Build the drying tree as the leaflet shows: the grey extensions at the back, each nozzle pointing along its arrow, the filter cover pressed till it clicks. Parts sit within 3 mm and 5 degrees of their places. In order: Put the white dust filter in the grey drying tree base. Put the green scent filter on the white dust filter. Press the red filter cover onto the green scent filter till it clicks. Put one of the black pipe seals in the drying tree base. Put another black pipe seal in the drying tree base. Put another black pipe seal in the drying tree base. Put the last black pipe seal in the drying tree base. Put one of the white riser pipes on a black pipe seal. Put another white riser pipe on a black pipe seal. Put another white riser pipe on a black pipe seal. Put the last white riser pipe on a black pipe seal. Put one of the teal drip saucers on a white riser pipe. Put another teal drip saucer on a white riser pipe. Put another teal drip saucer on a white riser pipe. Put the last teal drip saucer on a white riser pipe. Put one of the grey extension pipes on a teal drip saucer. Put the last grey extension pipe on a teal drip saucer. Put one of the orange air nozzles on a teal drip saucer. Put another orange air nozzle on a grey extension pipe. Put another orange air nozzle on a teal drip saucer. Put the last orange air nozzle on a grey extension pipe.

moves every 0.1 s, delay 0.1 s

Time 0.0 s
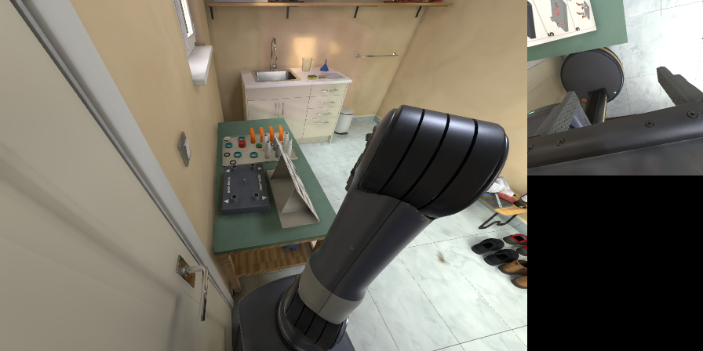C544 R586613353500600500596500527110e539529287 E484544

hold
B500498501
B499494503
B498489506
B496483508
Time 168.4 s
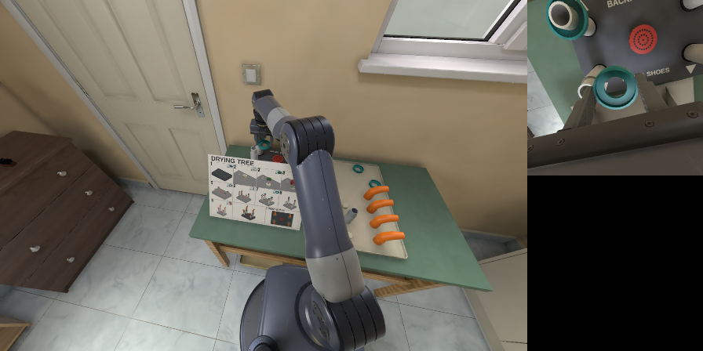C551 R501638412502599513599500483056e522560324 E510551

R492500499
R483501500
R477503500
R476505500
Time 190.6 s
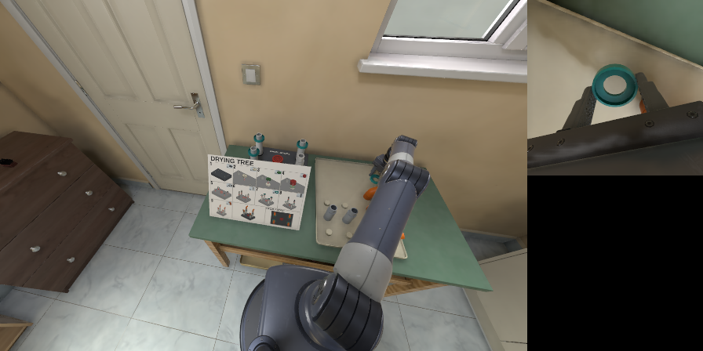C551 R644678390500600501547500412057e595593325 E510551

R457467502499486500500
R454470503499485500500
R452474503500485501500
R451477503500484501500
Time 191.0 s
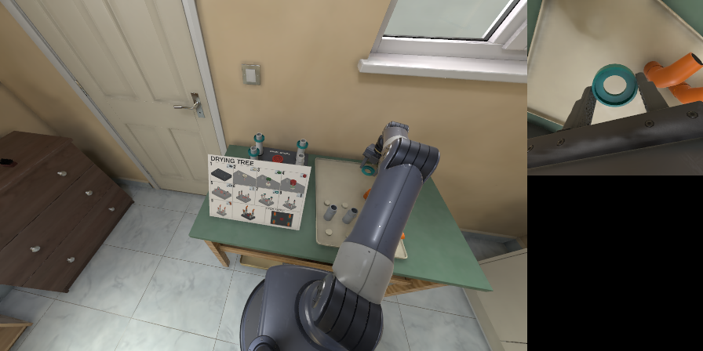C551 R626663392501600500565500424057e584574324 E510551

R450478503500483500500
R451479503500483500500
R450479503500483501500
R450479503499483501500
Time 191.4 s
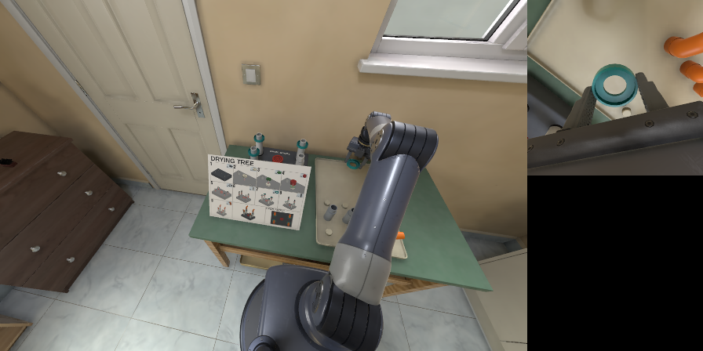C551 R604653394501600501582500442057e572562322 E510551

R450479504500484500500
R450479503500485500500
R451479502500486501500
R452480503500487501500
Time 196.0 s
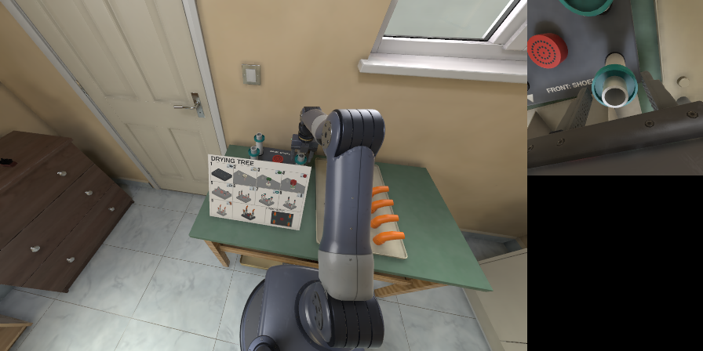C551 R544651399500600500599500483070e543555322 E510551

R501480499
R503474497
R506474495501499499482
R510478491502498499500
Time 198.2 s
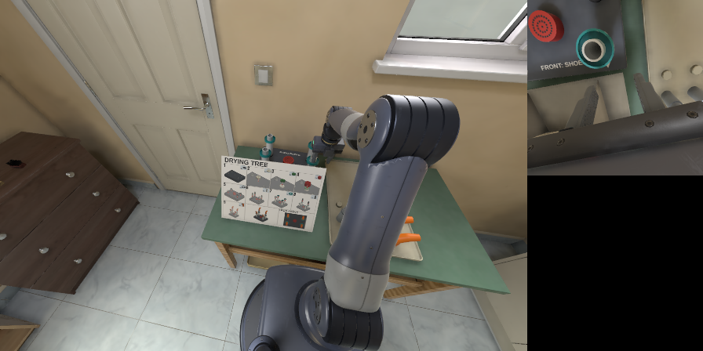C550 R562639385501599511600500492052e549539304 E510551

B499547500
B499536500
B500522500
hold
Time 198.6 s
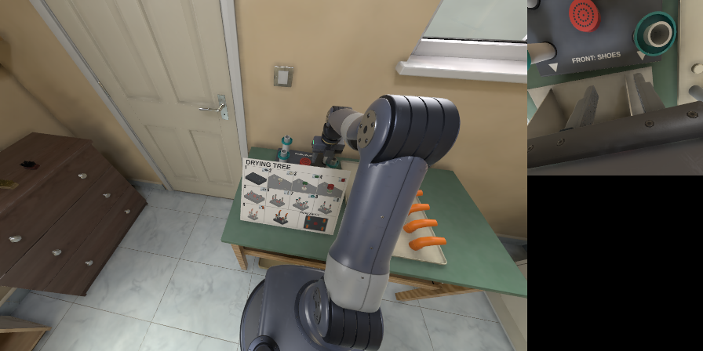C551 R562639384501599511600500491052e550539304 E510551

hold
hold
hold
R511499500501499500500
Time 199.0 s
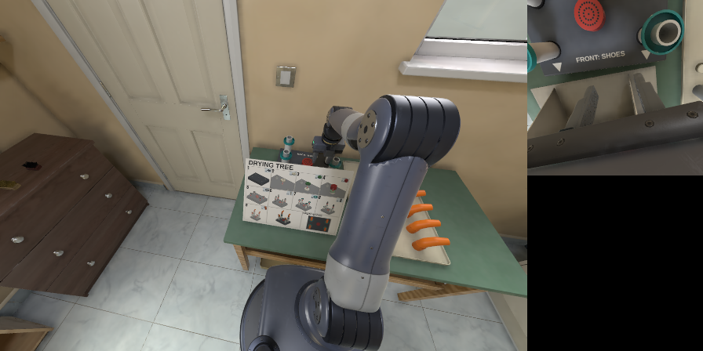C550 R562639384501599511600500491052e550539304 E510551

R525499500502499500500
R538500499504498500500
R548500498505496500500
R553500493506495500500
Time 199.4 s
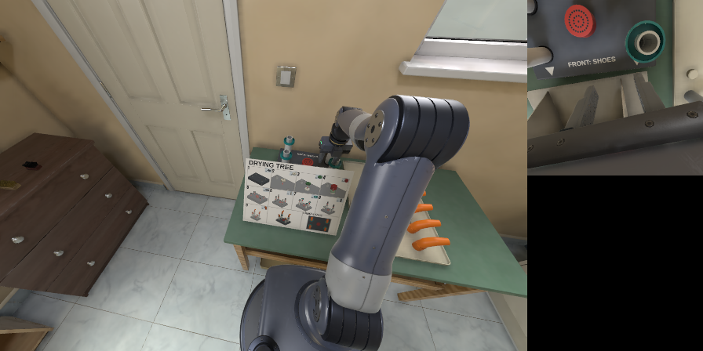C551 R572639385501599514600500493052e554539303 E510551

R552500487507495499500
R548499481507494499500
R543499475507494500500
R538500470507495500500
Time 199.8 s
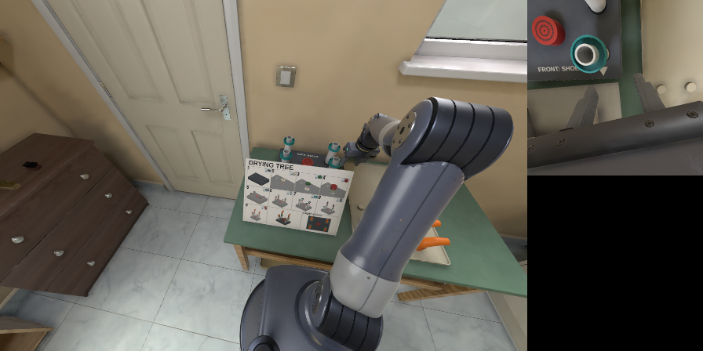C550 R594639380499597524600500502052e563539299 E510551

R532502465507495500500
R525504460507495500500
R520508456506495500500
R515512454506495501500
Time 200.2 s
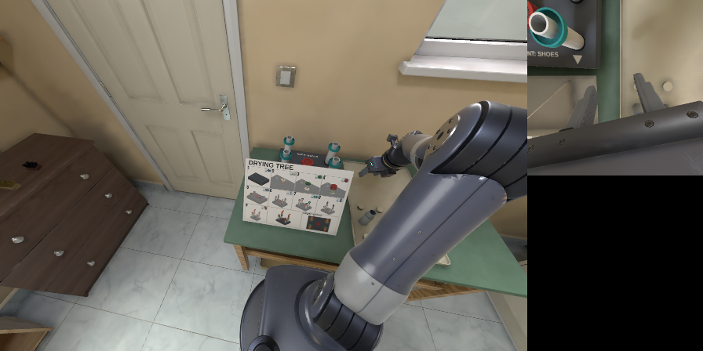C550 R609640365497594534600500510052e568535289 E510551

R511516455506495501500
R506521462504496500500
R503525469503497500500
R501530480
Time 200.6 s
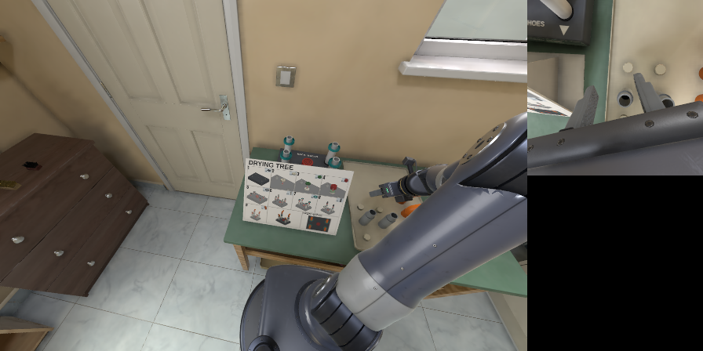C550 R614647346493591542599500516052e572534282 E510551

R500532489
R500527496
R500519499
R500510499
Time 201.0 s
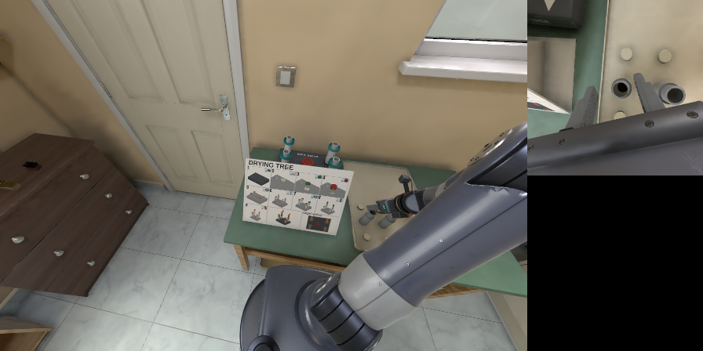C550 R614660340492590543598500518052e579538284 E510551

hold
hold
R499499500
hold
hold
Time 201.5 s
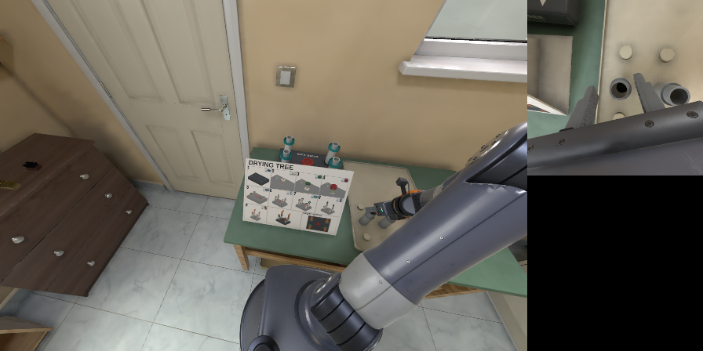C550 R614663340492590543598500518052e581539286 E510551

hold
R499500501
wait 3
R501507499
R502515498
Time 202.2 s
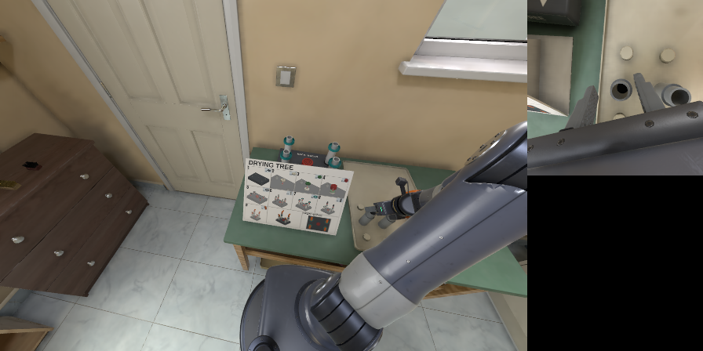C550 R614663340492590543598500518052e581539286 E510551

R502523498
R501527498501500500500
R500527499
R500525499
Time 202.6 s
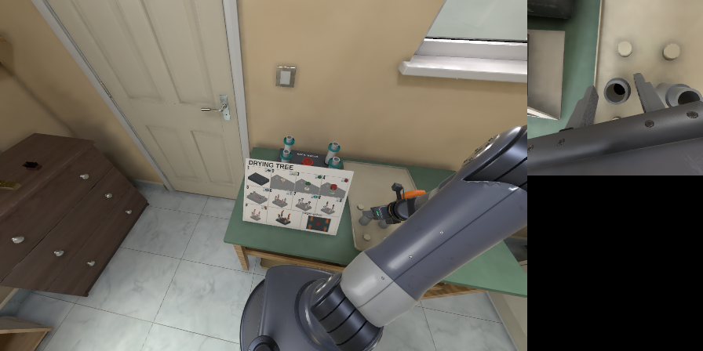C550 R614672340492590543598500518052e587544290 E510551

R500519499
R500512499
R500505500
R500501500
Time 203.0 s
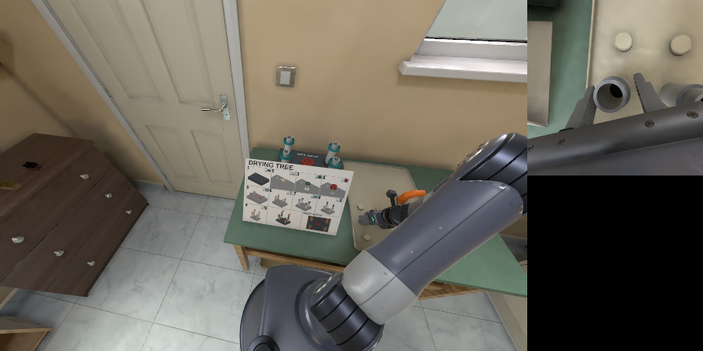C550 R614681339492590543598500518052e592550293 E510551

hold
R499500499500500500460
R500500499500500500460
R500500500500500500460
R500499500500500500460
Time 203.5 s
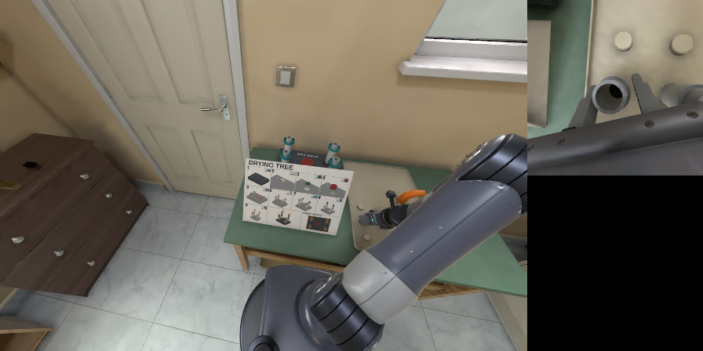C550 R614681339492590543598500518042e592550294 E510551

R499499500500500500490
R499499499500500500490
R500500499500500500490
hold
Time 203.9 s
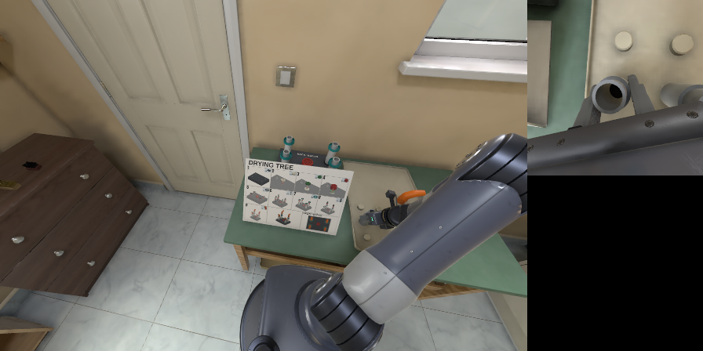C550 R614681339492590543598500518037e592550294 E510551

hold
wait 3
R499489500
R499477500
R499463499
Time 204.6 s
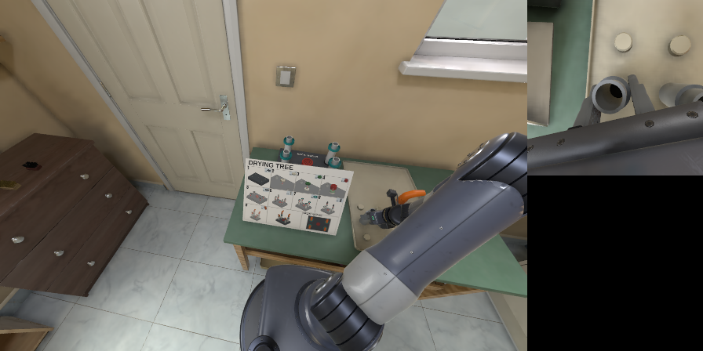C550 R614678340492590543598500518037e591549293 E510551

R499454499
R500448499
R500448500
R500447500
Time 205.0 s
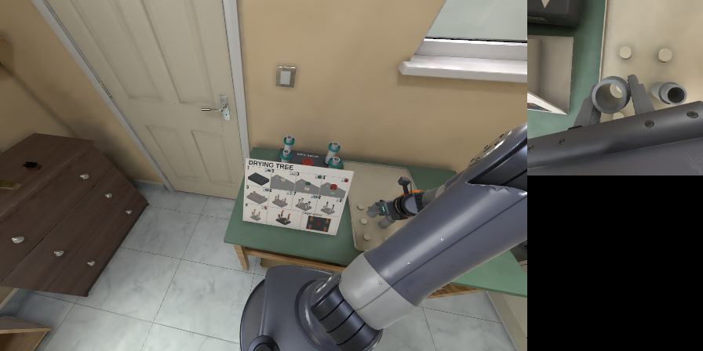C550 R615658339492590543598500518037e580538284 E510551

R499448500
R497451503
R493454508
R484461518500501500500
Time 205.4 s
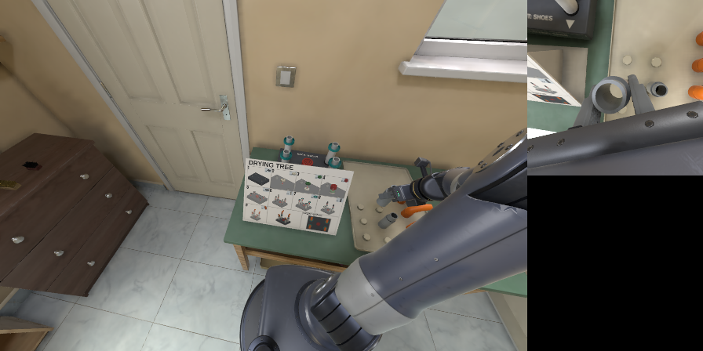C550 R614636341492590543598500518037e567530275 E510551

R476469527500503500500
R471478534500504500500
R468484538500504500500
R466490539501504501500
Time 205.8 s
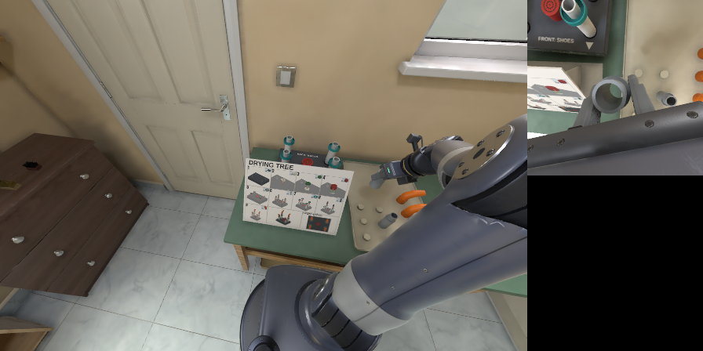C550 R603623353495590543599499513037e558527272 E510551

R467494539501504501500
R467497538501505500500
R466498539501505500500
R466499539500505501500
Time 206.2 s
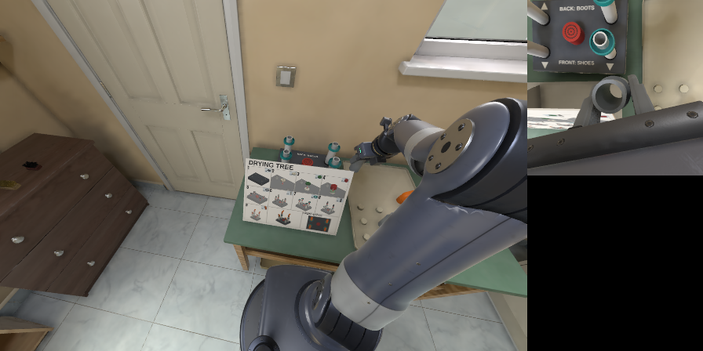C550 R588621371498590544600499506037e555528278 E510551

R467499539500505501500
R467499539501505500500
R467499538501505500500
R466499539500506500500
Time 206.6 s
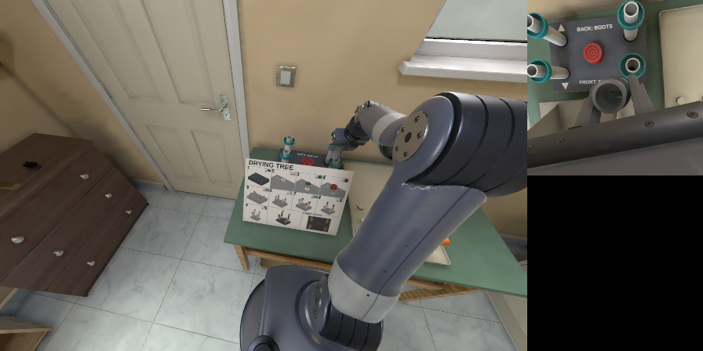C550 R573621388501590544600500498037e552531287 E510551

R467499539500505500500
R467499539501505500500
R467499538501505501500
R466500539501504501500
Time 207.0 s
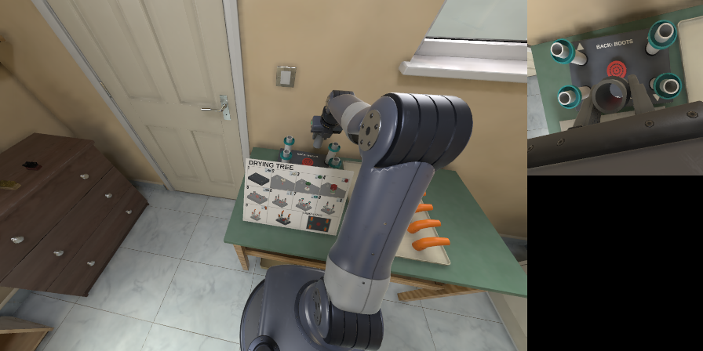C550 R559621406505590543599500490037e548536300 E510551

R467503538501503500500
R471509533500503500500
R477514526500503500500
R486516516
